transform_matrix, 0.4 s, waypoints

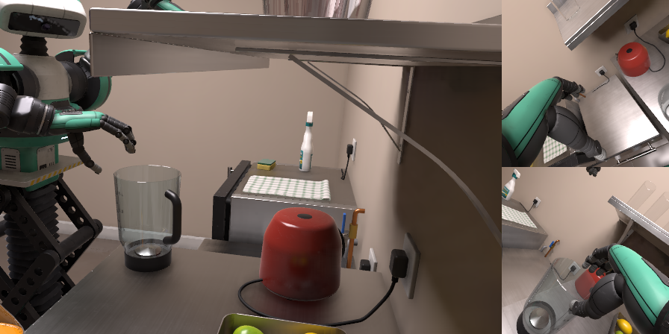R 362 -265 242, 44 32 -84, 67 50 54, 60, tips 15 9 124, 21 84 125, 4 84 125, -12 85 122, -28 87 109. L 430 -34 448, 0 0 -100, -100 0 0, 96, tips 15 12 123, 21 -106 124, 4 -106 125, -13 -107 122, -28 -104 102. Camera 762 -1054 448, -14 96 -24, 99 15 6
right matrix: -0.594 0.674 0.439 0.362 0.804 0.499 0.322 -0.265 -0.002 0.544 -0.839 0.242; gripper: 0.060; thumb: 0.015 0.009 0.124; index: 0.021 0.084 0.125; middle: 0.004 0.084 0.125; ring: -0.012 0.085 0.122; little: -0.028 0.087 0.109
left matrix: 0.000 -1.000 0.000 0.430 -1.000 0.000 -0.001 -0.034 0.001 0.000 -1.000 0.448; gripper: 0.096; thumb: 0.015 0.012 0.123; index: 0.021 -0.106 0.124; middle: 0.004 -0.106 0.125; ring: -0.013 -0.107 0.122; little: -0.028 -0.104 0.102

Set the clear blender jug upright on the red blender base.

right matrix: -0.594 0.676 0.436 0.362 0.805 0.499 0.322 -0.263 0.000 0.542 -0.840 0.237; gripper: 0.051; thumb: 0.015 0.012 0.124; index: 0.021 0.082 0.125; middle: 0.004 0.082 0.125; ring: -0.012 0.079 0.122; little: -0.027 0.080 0.109
